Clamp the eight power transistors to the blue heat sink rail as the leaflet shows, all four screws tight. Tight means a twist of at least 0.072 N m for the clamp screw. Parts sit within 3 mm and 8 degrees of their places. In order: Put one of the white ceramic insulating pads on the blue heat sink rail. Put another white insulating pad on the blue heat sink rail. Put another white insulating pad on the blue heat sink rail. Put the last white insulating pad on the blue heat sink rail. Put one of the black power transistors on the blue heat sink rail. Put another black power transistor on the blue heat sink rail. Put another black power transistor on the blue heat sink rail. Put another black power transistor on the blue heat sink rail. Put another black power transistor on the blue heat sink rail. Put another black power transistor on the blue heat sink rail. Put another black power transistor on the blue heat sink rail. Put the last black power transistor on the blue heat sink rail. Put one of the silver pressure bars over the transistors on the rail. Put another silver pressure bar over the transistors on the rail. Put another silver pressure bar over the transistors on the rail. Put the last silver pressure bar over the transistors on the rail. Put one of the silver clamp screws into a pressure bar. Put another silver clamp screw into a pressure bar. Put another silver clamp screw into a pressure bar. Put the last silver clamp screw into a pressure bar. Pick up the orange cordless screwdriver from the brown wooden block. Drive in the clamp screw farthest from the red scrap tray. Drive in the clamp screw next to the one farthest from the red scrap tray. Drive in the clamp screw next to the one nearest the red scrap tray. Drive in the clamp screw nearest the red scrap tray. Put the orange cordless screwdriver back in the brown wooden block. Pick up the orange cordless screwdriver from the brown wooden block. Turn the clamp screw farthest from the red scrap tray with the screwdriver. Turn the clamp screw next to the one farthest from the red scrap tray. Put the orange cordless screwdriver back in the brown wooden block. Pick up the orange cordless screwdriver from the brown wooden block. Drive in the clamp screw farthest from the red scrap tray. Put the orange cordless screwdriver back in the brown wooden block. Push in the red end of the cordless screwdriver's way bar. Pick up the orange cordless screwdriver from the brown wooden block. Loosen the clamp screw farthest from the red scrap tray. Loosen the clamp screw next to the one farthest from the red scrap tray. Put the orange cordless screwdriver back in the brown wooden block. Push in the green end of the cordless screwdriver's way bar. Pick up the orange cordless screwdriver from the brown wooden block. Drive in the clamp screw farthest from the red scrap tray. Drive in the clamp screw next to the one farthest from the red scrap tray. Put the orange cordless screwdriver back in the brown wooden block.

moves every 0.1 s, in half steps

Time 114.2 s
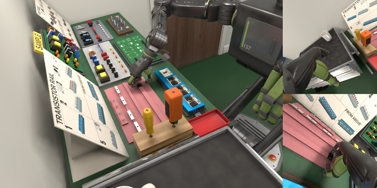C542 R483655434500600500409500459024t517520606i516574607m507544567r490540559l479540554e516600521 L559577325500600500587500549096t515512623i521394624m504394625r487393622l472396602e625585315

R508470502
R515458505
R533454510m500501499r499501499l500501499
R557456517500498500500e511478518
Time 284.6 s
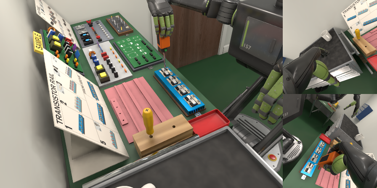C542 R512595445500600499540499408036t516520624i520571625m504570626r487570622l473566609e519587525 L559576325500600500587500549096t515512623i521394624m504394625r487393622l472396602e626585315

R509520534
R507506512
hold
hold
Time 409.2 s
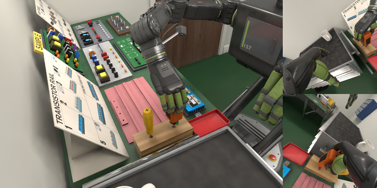C542 R512611360506600499542496409037t513522624i522573626m504574626r487565622l473567609e520577451 L559577325500600500587500549096t515512623i521394624m504394625r487393622l472396602e626585315

R501496502t500498500i500502500m500502500r500502500l500503500
R501492502t500496500i499504500m500504500r500505500l500505500
R501474502t501488500i499510500m500511499r500517500l500515500
R503448503t501478499i500521499m500521499r500527499l500520500
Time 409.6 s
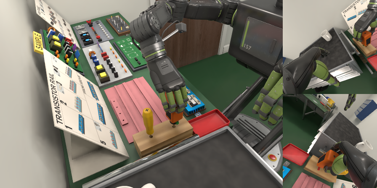C542 R512608360507600499542496409055t514512624i521581626m504583626r487577622l473579610e521576450 L559577325500600500587500549096t515512623i521394624m504394625r487393622l472396602e626585315

R507430519t501484500i500515499m500514499r500519500l500517499
R509426540t501493500i500507499m500506499r500511499
R510446557500508500500m500499500l500504498
R513478569498520501500e472472598
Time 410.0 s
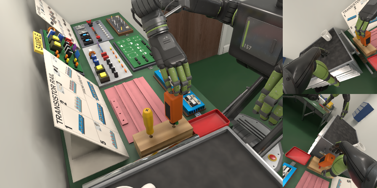C542 R514595369506600498538496408077t515501624i521593625m504593625r487593621l473590609e520569457 L559577324500600500587500549096t515512623i521394624m504394625r487393622l472396602e625585315

R514502571498530501500e475474611
R515508569498534501500e485476604
R516510565498536501500e496476597
R518512566498538501500
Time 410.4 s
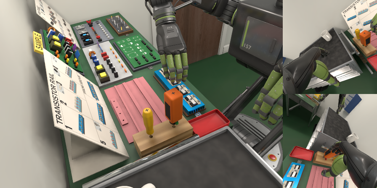C542 R517597383503600495512495401077t515501624i521593625m504592626r487593621l473590609e517563481 L559577325500600500587500549096t515512623i521394624m504394625r487393622l472396602e626585315

R518516566498538501500
R518518566498538501500
R515518567497538503500
R511518566497536503500e529476569
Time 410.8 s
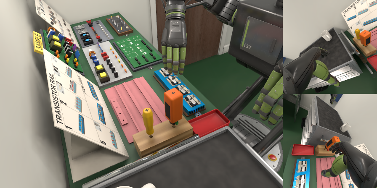C542 R520602398499600492484492402077t515501624i521593625m504592626r487593621l473590609e521558499 L559577325500600500587500549096t515512623i521394624m504394625r487393622l472396602e626585315

R512520564498538501500e533476562
R513522560498538501500e532480554
R512522558498538501500e528484546
R511524560498538501500e527488544
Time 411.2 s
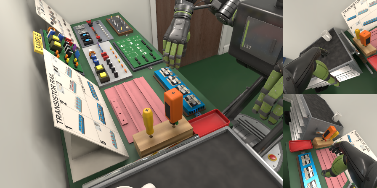C542 R522607411495599490456489411077t515501624i521593625m504592626r487593621l473590609e528554512 L559577325500600500587500549096t515512623i521394624m504394625r487393622l472396602e625585315

R511526560497538503500
R514530558499538504500e512506531
R514534557499538502500e499518525
R514540557498538501500e499514518
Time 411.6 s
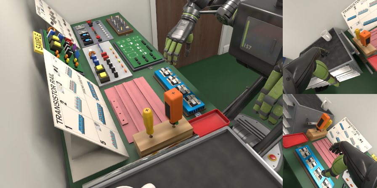C542 R525614423490599490433486427077t515501624i521593625m504592626r487593621l473590609e531555520 L559577325500600500587500549096t515512623i521394624m504394625r487393622l472396602e626585315

R512538552498536501500e503504509
R505524533499524502500
R503508511
hold
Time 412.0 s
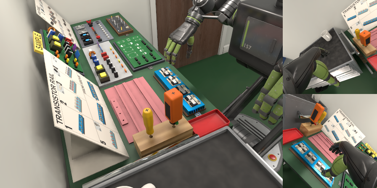C542 R526619429488599491424485437077t515501624i521593625m504592626r487593621l473590609e531556521 L559577325500600500587500549096t515512623i521394624m504394625r487393622l472396602e625585315

hold
hold
Rt503502501i500502500
Rt527516501i501515497m500509500r500503500l499504499
Rt551542490i503530489m500526498r499516498l497507498
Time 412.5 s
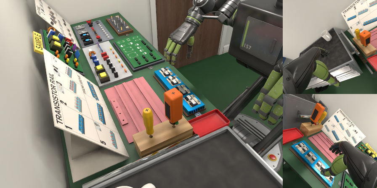C542 R526619429488599491424485437076t524505626i521598625m504595626r487594621l473591609e531556521 L559577325500600500587500549096t515512623i521394624m504394625r487393622l472396602e625585315

Rt552566471i504535483m500547486r498530493l493519490
Rt522577456i504530480m500543482r496543480l491522486
Rt488564460i503518485m500527484r496533480l490524480
Rt481534478i502509492m500514488
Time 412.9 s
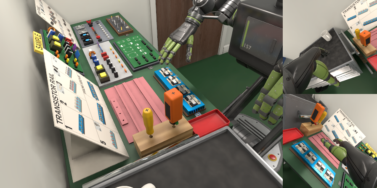C542 R526619429488599491424485437037t572590582i526637603m504646609r483639604l464614595e531556521 L559577325500600500587500549096t515512623i521394624m504394625r487393622l472396602e625585315

Rt489511494i500503497m500504496r500501498l497505495
Rt496496504i494482515m500483511r500492507l499502498
Rt494482511i491449528m500435520r502457520l502483511
Rt485468512i492422523m501403489r505415503l509443512
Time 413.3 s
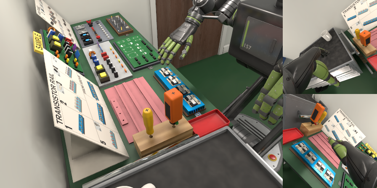C542 R526619429488599491424485437012t557595583i520619617m504623621r483627612l461616593e531556521 L559577325500600500587500549096t515512623i521394624m504394625r487393622l472396602e625585315

Rt474458503i497432508m502420460r507414464l515424484
Rt471462494i500458497m500462458r505449449l512444458
Rt480475494m500491475r502486464l510479461
Rt490490495m501499491
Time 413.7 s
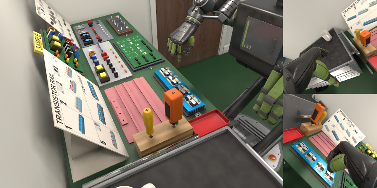C542 R526619429488599491424485437000t527548584i517552626m505544579r490541571l477538565e531556521 L559577325500600500587500549096t515512623i521394624m504394625r487393622l472396602e625585315

Rt495497497i500498499m501501496r500499495l501500495
R499504504502494499500i500497499m501500498
R498514508504478499500t498498499
R497520511504468501500e486558540
